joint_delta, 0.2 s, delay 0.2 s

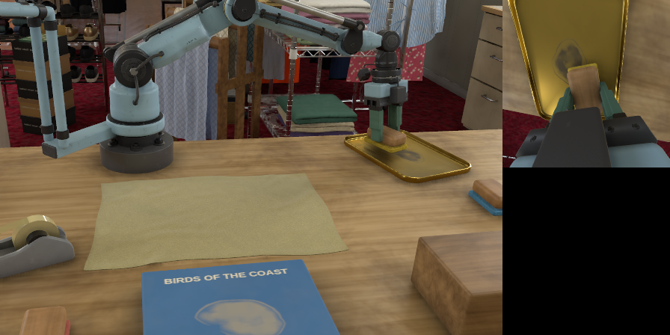R joints -47 62 107 -9 86 69, 417 396 44, 16 -6 -99, -37 -93 0, 49. Camera 808 -797 495, -49 77 -41, 83 55 4

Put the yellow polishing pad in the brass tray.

R499512516499500501521
